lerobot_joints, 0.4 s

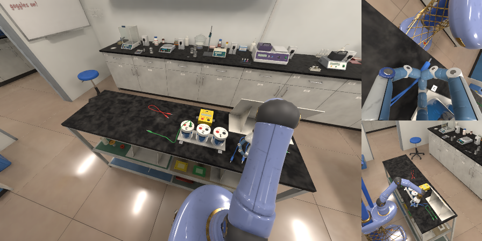R joints 2 42 -21 94 14 79 -127, 419 -95 62, -48 20 -85, -7 96 26, 2, tips 0 -10 132, 6 3 130, -8 6 133. Torso joints 530. Base. Head 15 47. Camera 17 171 704, 66 18 -73, 26 -97 0
{"j1.pos": 1.7, "j2.pos": 41.7, "j3.pos": -21.1, "j4.pos": 94.2, "j5.pos": 14.3, "j6.pos": 78.8, "j7.pos": -126.7, "grip.pos": 1, "thumb_x.pos": 0.0, "thumb_y.pos": -10.3, "thumb_z.pos": 132.4, "index_x.pos": 5.7, "index_y.pos": 2.9, "index_z.pos": 129.8, "middle_x.pos": -7.7, "middle_y.pos": 6.3, "middle_z.pos": 132.6, "t1.pos": 529.6, "forward.pos": 0.0, "left.pos": 0.0, "turn_left.pos": 0.0, "pan.pos": 14.9, "tilt.pos": 47.0}

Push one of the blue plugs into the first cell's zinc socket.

{"j1.pos": -0.6, "j2.pos": 29.5, "j3.pos": -24.5, "j4.pos": 92.4, "j5.pos": 12.0, "j6.pos": 81.1, "j7.pos": -125.4, "grip.pos": 0, "thumb_x.pos": 0.0, "thumb_y.pos": -4.9, "thumb_z.pos": 128.8, "index_x.pos": 2.2, "index_y.pos": 1.0, "index_z.pos": 127.3, "middle_x.pos": -1.4, "middle_y.pos": 1.1, "middle_z.pos": 127.5, "t1.pos": 529.7, "forward.pos": 0.0, "left.pos": 0.1, "turn_left.pos": 0.0, "pan.pos": 14.8, "tilt.pos": 47.0}
